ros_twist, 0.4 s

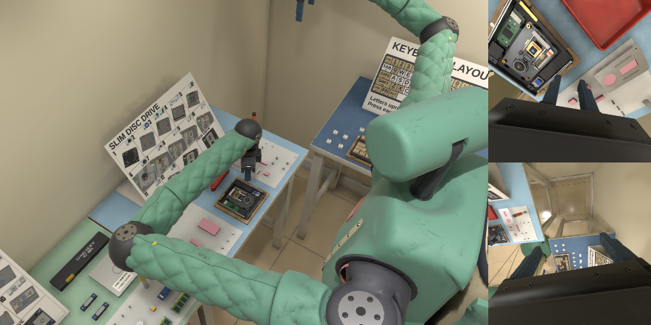R 543 -718 1225, 0 0 -100, 0 -100 0, 110. L 536 -251 845, -1 1 -100, 46 -89 -1, 33. Camera 174 535 1978, 27 -57 -78, -90 -44 0

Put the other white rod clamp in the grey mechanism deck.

right_twist: {linear: {x: 0.000, y: 0.000, z: 0.000}, angular: {x: 0.00, y: 0.00, z: 0.00}}
right_gripper: {position: 0.110}
left_twist: {linear: {x: -0.013, y: -0.050, z: -0.001}, angular: {x: -0.01, y: 0.00, z: -0.62}}
left_gripper: {position: 0.038}
